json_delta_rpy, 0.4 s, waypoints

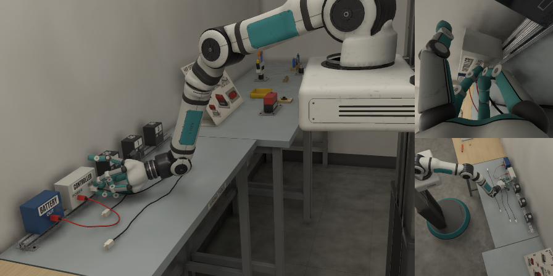R 785 -111 56, 89 42 -17, -37 46 -81, 69, tips 0 -91 147, -7 3 133, 8 14 150, 13 -17 93, -6 -6 146. Base. Camera 110 969 610, 27 -90 -33, -96 -26 -7

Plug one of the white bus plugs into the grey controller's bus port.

{"arm": {"position": {"x": -1.9, "y": 0.2, "z": -0.1}, "rotation": {"roll": 0.0, "pitch": 0.1, "yaw": 0.0}, "index": {"index_x": -4.0, "index_y": 0.1, "index_z": -6.7}, "middle": {"middle_x": 4.1, "middle_y": 3.1, "middle_z": -0.9}, "ring": {"ring_x": 0.1, "ring_y": 0.0, "ring_z": 0.1}, "little": {"little_x": -8.0, "little_y": 2.1, "little_z": 0.0}}, "base": {"forward": -0.2, "left": 0.0, "turn_left": 0.0}}
